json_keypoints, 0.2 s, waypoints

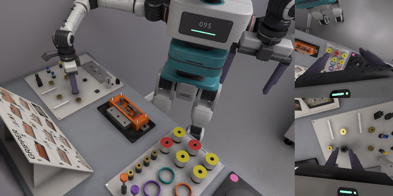R 366 -519 896, 0 0 -100, -76 -65 0, 43. L 407 167 1174, 0 0 -100, 0 100 0, 128. Base. Camera 1012 -13 1613, -69 -15 -71, -29 95 8
{"right": {"points": [365.4, -518.7, 1015.7, 389.4, -498.4, 895.6, 341.7, -539.1, 895.7]}, "left": {"points": [407.1, 167.2, 1294.4, 407.2, 241.2, 1174.3, 407.1, 93.2, 1174.4]}, "base": [0.0, 0.0, 0.000]}

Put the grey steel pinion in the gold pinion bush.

{"right": {"points": [364.6, -518.8, 1002.4, 388.3, -498.5, 882.4, 340.6, -539.2, 882.5]}, "base": [-0.2, 0.0, 0.000]}
